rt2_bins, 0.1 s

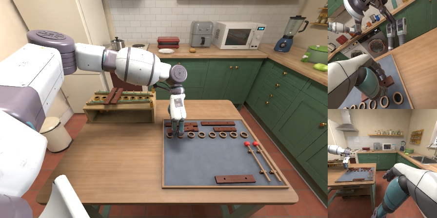R 401 -551 1151, -7 55 -83, 92 35 15, 119, tips 21 -13 152, 30 130 154, 6 130 155. L 588 306 900, 0 1 -100, 62 78 1, 24, tips 21 -36 153, 34 -80 155, 9 -80 154. Base. Head 40 38. Camera 212 56 1370, 60 51 -61, 65 -76 0

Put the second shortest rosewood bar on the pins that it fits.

0 128 128 128 128 128 128 0 128 128 128 128 128 128 128 128 128 129 135 138 128 128 142 237 128 128 128 128 128 128 128 128 128 128 128 128 128 128
